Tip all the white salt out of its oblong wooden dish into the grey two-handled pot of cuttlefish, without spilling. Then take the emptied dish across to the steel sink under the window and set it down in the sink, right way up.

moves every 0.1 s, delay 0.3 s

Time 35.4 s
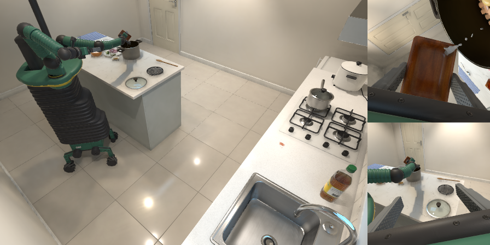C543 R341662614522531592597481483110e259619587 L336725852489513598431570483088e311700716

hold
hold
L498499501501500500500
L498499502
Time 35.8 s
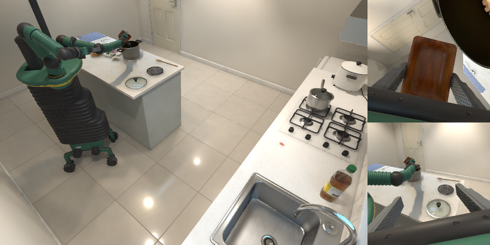C543 R341662614522531592597481483110e259619587 L336725852490509599429569486088e311703715

hold
L498499501
hold
hold
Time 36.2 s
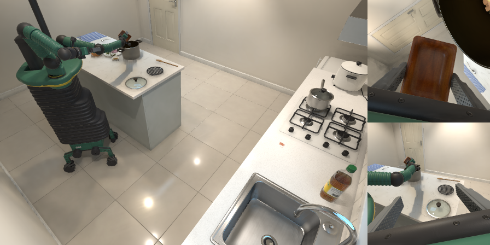C543 R341662614522531592597481483110e259619587 L336725852490508599429569487088e310704715

hold
hold
hold
hold
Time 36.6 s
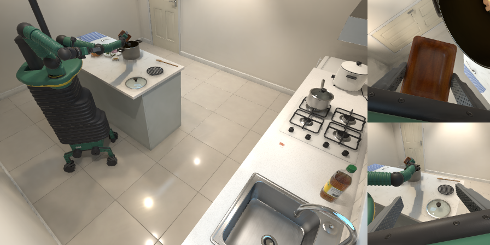C543 R341662614522531592597481483110e259619587 L336725852490508599429570487088e310704715

hold
hold
hold
hold
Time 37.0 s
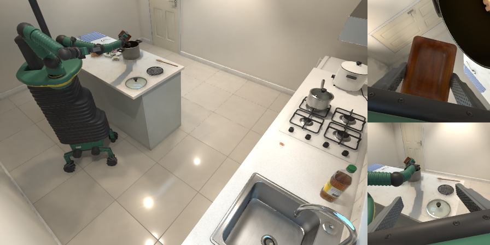C543 R341662614522531592597481483110e259619587 L336725852490508599429569487088e310704715

hold
hold
hold
hold
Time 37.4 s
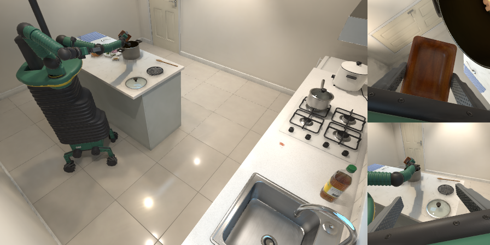C543 R341662614522531592597481483110e259619587 L336725852490509599429570487088e310704715

hold
hold
hold
hold
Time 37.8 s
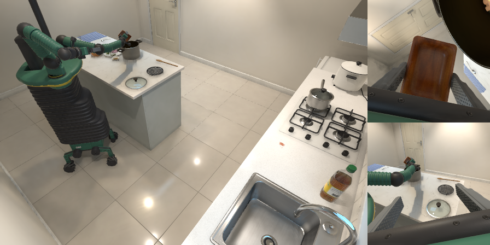C543 R341662614522531592597481483110e259619587 L336725852490508599429570487088e310704715

hold
hold
hold
hold
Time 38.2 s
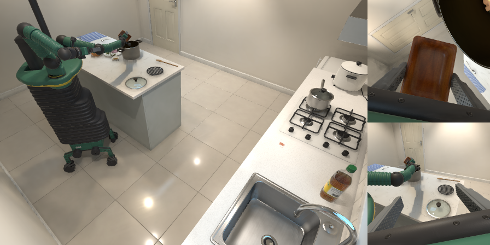C543 R341662614522531592597481483110e259619587 L336725852490509599429569487088e310704715

hold
hold
hold
hold
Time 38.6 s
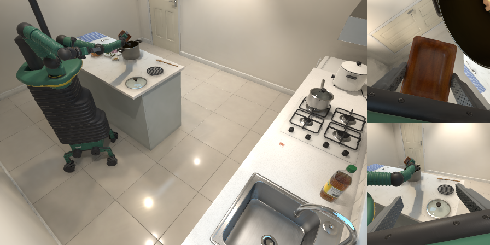C543 R341662614522531592597481483110e259619587 L336725852490508599429569487088e310704715

L499500498496500498500
L499501495492499495500
L499501491488497492500
L499502487486497491500
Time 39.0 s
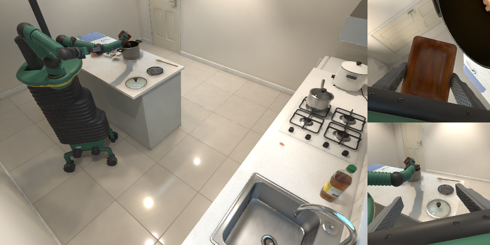C543 R341662614522531592597481483110e259619587 L336725852490509599429569487088e310704715

L500503483485497490500
L501503479484497490500
L501502476484496490500
L502502473484497490500
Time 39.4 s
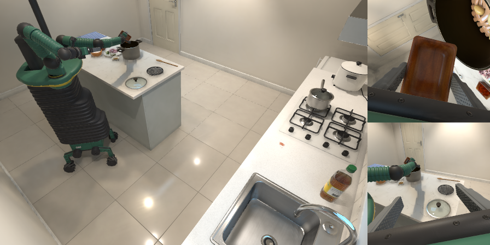C543 R341662614522531592597481483110e259619587 L336726848489525596437573474088e312690714

L503503469484497490500
L503503466484497490500
L503502464484496490500
L503502462484496490500
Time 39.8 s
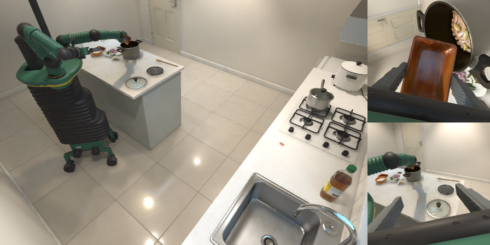C543 R341662614522531592597481483110e259619587 L337728838490548587450573454088e310671712

L504503459484497490500
L505504457484497490500e481467500
L504504455484496490500e480469501
L504504453484496490500
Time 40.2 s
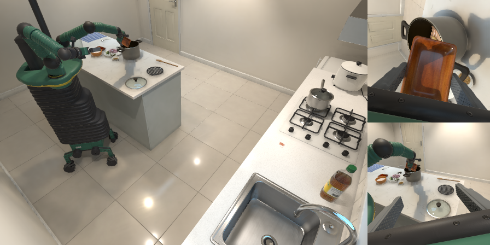C543 R341662613522531592597481483110e259619587 L340730820496570572464566434088e301650710

L505505451484497490500
L506505450484497490500
L505505450484497490500
L506506449484497490500
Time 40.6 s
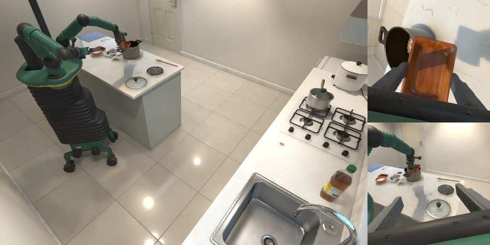C543 R341662613522531592597481483110e259619587 L342731802504582556476555420088e295640710

L506508450484497490500
L505509451484496490500
L505510452484496490500
L505511454484497490500
